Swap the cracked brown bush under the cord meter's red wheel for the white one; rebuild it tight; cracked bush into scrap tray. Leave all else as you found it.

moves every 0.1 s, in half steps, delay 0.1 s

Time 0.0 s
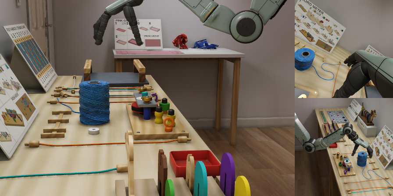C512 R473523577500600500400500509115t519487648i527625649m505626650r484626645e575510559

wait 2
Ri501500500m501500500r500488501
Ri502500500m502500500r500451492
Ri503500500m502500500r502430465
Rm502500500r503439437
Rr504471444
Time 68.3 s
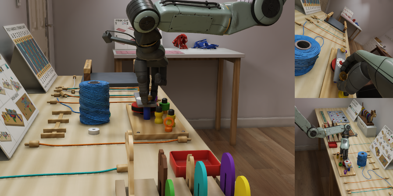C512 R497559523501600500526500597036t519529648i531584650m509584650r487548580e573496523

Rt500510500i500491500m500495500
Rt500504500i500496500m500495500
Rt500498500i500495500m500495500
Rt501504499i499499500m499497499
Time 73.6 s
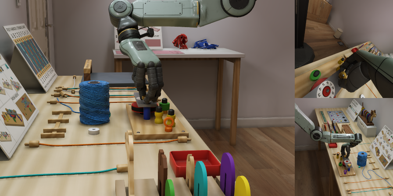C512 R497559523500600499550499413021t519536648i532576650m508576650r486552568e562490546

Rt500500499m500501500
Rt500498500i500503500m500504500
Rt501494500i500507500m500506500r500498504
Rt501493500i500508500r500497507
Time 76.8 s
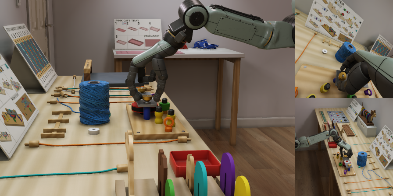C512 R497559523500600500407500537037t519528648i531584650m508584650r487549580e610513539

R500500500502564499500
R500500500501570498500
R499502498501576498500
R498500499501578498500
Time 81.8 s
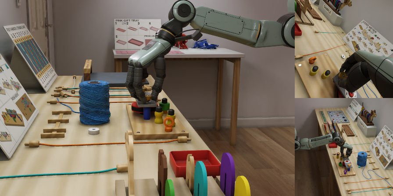C512 R497559523499600501415500448019t520536648i531574649m508574649r487552567e606512544

R500496500499430498500
R498496501500426500500
R498494501499420498500
R498494501501416498500
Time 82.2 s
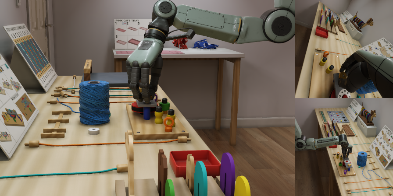C512 R497559523499600500454499411019t519536648i531574649m508574649r487552567e593508547

R498494499499414498500
R499494498499416498500
R500494500500430500500
R499494498502444499500
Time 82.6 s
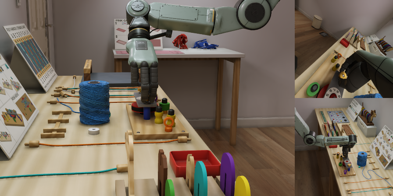C512 R497559523499600499517499401019t519536648i531574649m508574649r487552567e573498548

R499494498501458498500
R499494498501472498500
R499494498502486499500
hold
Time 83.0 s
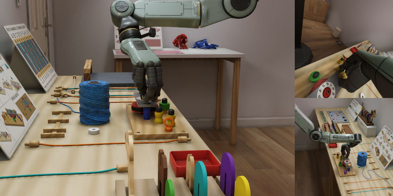C512 R497559523500600499548499412019t519536648i531574649m508574649r487552567e563491546

hold
Rt500518495i499492498m500492497
Rt500506498i500497499m500497499
Rt500499500i500501500m500501500
hold
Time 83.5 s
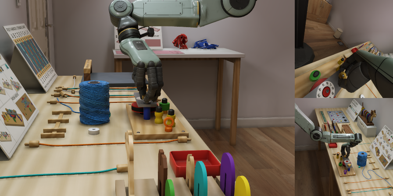C512 R497558523500600499550499413020t519535648i531575650m508575650r487552567e563491546

Ri499501500m500501500
Rt500500499m500501500
Rt500498500i500502500m500503500
Rt500494500i500507500m500508500r500499503
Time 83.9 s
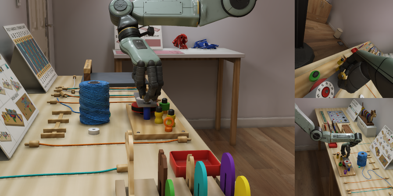C512 R497558523500600499550500413024t519533648i531577650m508576650r487552567e563490546

Rt500493501i500508500r500499506
Rt500496500i500506500r500499506
Rt500499500i500502500r500499507
Rt500501500r500499506
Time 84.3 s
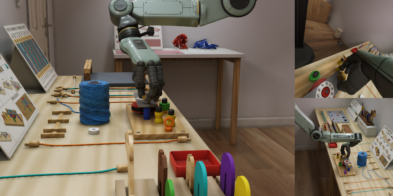C512 R497558523500600499550500413038t519527649i531584650m508584650r487550573e563491546

Ri500499500r500498505
Rr500499503
hold
R500500500500512500500r500500501
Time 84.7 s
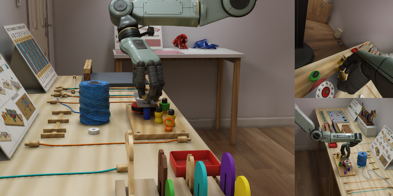C512 R497558523500600499550500413037t519528649i531584650m508584650r487549579e563491546

R500500500500528500500
R500500500500544500500
R500500500500558500500
R502500501500572500500
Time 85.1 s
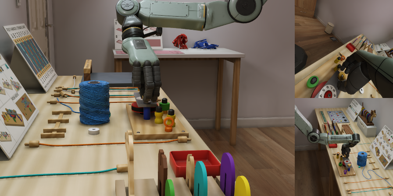C512 R497558523500600500531500405036t519528649i531584650m508584650r487549580e568495547

R502502499499580502500
R502502499499582502500
R501502502500582500500
R501502502500580500500
